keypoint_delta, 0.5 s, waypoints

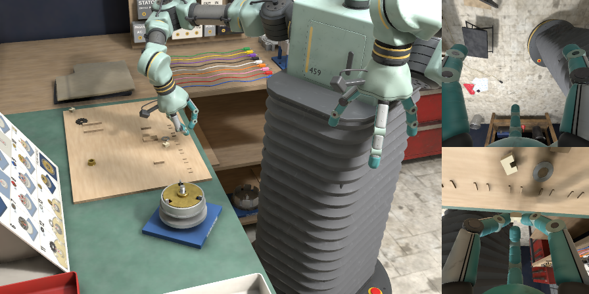R -88 764 1287, 34 93 15, 8 -19 98, 14, tips 0 -16 146, 14 10 147, -11 6 144. L 286 468 770, 0 100 0, -73 0 68, 142, tips 0 82 147, 71 -41 147, -71 -41 147. Base. Camera 1601, 1 54 84, 100 -2 0

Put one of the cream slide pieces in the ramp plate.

R512429394504497491510503462t500503499i498495498m500500499 L501500499500500501500500501
